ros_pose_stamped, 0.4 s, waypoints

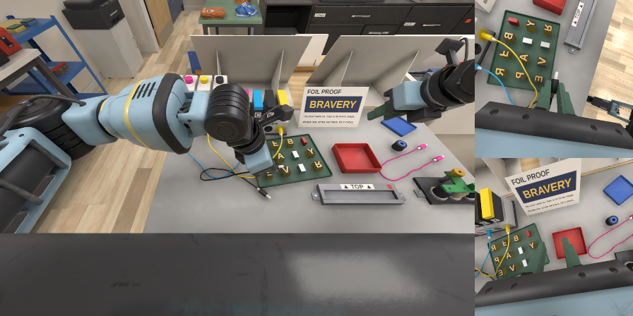R 491 -366 204, 50 0 -87, 0 -100 0, 32. L 385 -87 127, 7 -49 -87, -99 -15 0, 13. Base. Head 0 54. Camera 149 0 492, 58 0 -81, 0 -100 0
right_pose: {position: {x: 0.4907, y: -0.3664, z: 0.2038}, orientation: {x: -0.966, y: 0.001, z: -0.260, w: 0.002}}
right_gripper: {position: 0.0321}
left_pose: {position: {x: 0.3851, y: -0.0872, z: 0.1271}, orientation: {x: 0.732, y: -0.630, z: 0.194, w: 0.169}}
left_gripper: {position: 0.0131}
base: {forward: 0.0000, left: 0.0000, turn_left: 0.000}
head: {pan: 0.000, tilt: 0.948}

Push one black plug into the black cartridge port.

left_pose: {position: {x: 0.4211, y: -0.1107, z: 0.1370}, orientation: {x: 0.851, y: -0.458, z: 0.227, w: 0.122}}
left_gripper: {position: 0.0000}
head: {pan: 0.000, tilt: 0.947}
